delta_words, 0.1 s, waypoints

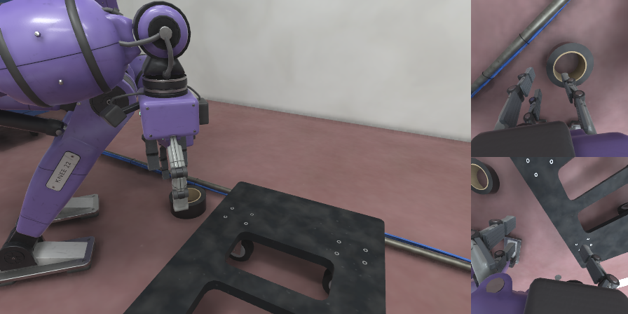R -100 270 412, 0 100 0, 34 0 -94, 128. L -169 457 762, 0 100 0, 61 0 -79, 52. Camera 555, 1 45 89, 100 -3 0

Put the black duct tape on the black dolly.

R right 0 L down 40 tipaway 0 close 1
